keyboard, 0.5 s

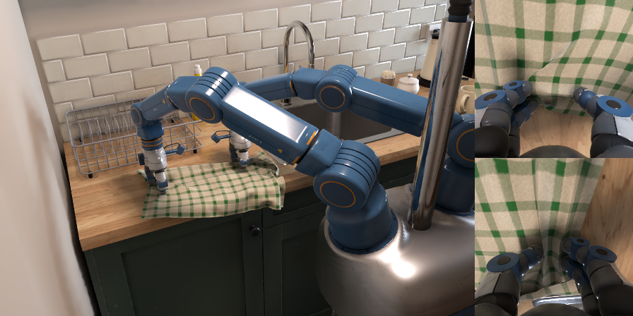R -21 671 1216, -1 100 2, -23 -2 97, 23, tips 0 -25 116, 15 20 118, -15 20 118. L -264 668 1089, 3 100 -7, 39 -8 -92, 50, tips 0 37 116, 15 -36 117, -15 -36 118. Camera 1604, -2 48 88, 100 5 0

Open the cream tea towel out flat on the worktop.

R> x19 thumb 0 7 0 index 0 -9 2 middle 0 -9 2 L> index 0 1 1 middle 0 0 -1
